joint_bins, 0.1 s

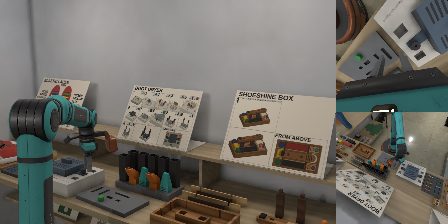R joints -12 1 105 0 74 61, 643 127 897, 0 0 -100, 76 65 0, 40. Camera -790 -626 1461, 95 25 -19, 26 -97 0

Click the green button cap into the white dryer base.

133 122 134 128 127 121 93
